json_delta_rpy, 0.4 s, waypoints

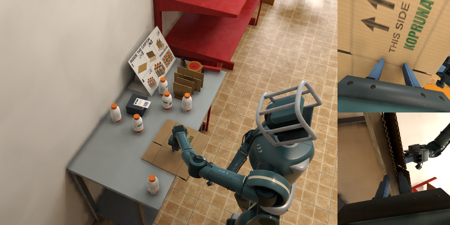R 422 -34 838, 94 -9 32, -31 3 95, 25. L 529 -30 884, 0 0 -100, -100 3 0, 49. Base. Camera 194 862 2432, 25 -57 -78, -92 -39 -1

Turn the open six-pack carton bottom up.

{"right": {"position": {"x": 14.3, "y": -8.9, "z": 1.9}, "rotation": {"roll": 0.1, "pitch": 0.2, "yaw": -0.2}, "grip": 0.22}, "left": {"position": {"x": 0.2, "y": 1.3, "z": -7.0}, "rotation": {"roll": 0.1, "pitch": 0.4, "yaw": -0.2}}, "base": {"forward": 0.2, "left": 0.0, "turn_left": 0.0}}
